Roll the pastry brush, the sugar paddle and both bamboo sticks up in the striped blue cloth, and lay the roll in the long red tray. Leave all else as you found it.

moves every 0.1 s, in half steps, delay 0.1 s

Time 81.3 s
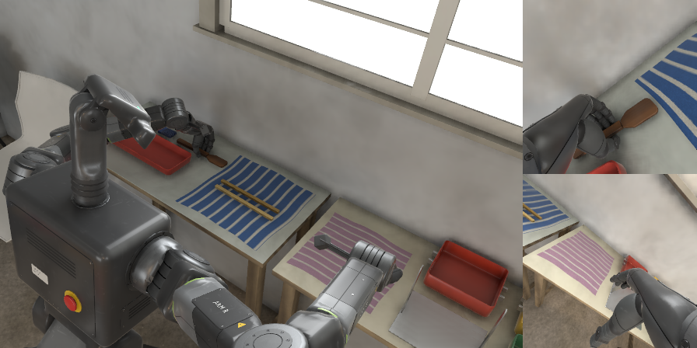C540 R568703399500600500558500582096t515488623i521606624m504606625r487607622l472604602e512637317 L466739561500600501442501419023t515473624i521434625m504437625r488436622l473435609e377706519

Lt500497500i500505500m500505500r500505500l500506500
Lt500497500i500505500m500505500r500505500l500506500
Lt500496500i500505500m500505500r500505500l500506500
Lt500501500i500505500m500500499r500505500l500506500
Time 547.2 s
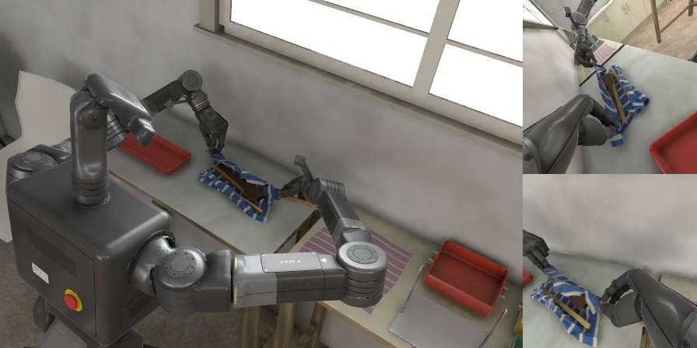C540 R531724497436572526547510588001t518536624i523553625m505552624r489544556l478541551e556672386 L475729551505600496425507566000t513455624i525449626m507445627r490457556l478458551e401697520

hold
hold
Rt497539477m500486491
hold
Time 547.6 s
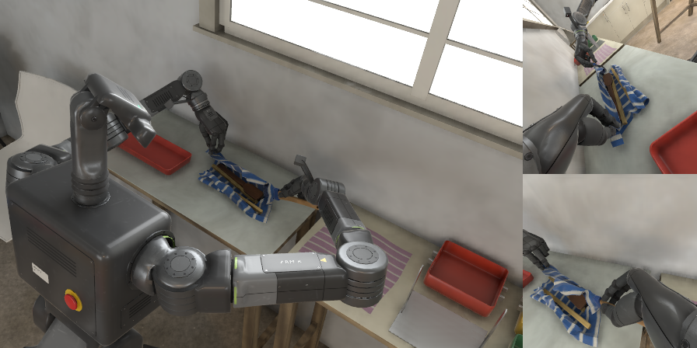C540 R531724497436572526547510588001t518537624i523554625m505551624r489544556l478541551e556672386 L475729551505600496425507566000t513455624i525449626m507445627r490457556l478458551e401697520

hold
hold
Rm499487492
hold
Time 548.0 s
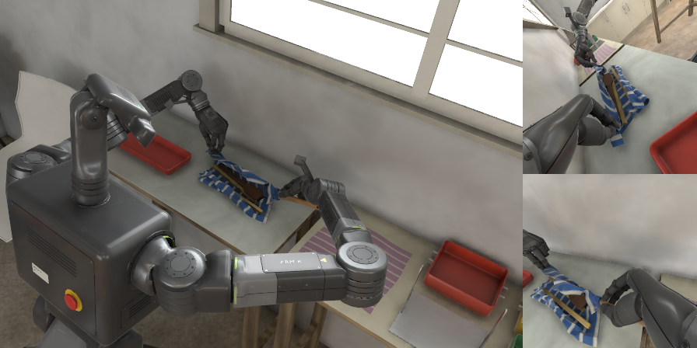C540 R531724497436572526547511588001t518537624i523554625m506551624r489544556l478541551e556672386 L475729551505600496425507566000t513455624i525449626m507445627r490457556l478458551e401697520

Rt496539477m499488493
Ri497482491m498489494
hold
hold
